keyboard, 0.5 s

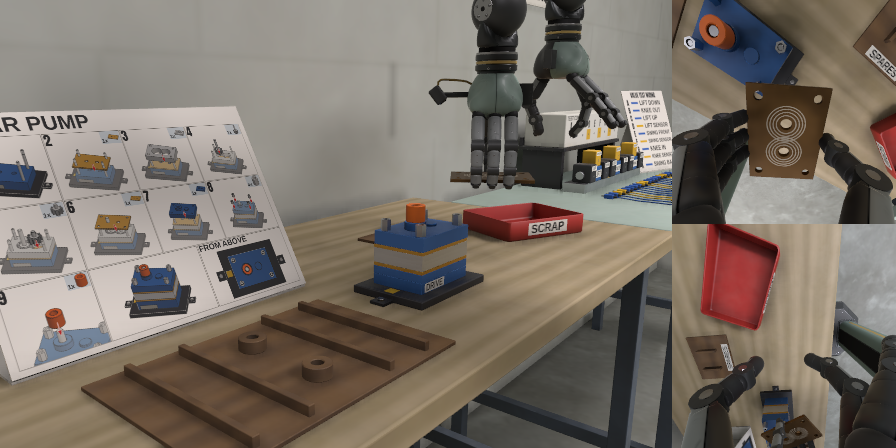R 394 64 1094, 0 100 0, 75 0 -66, 46, tips 0 -32 145, 23 102 129, 0 31 147, -23 102 129. L 235 120 914, 0 100 1, 20 -1 98, 78, tips 0 49 145, 23 -46 146, 0 -46 146, -23 -46 146. Base. Camera 287, 0 21 98, 100 1 0

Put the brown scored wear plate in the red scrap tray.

R> d1 f1 w2 L> d1 w1 x15 B 0 -119 0.1
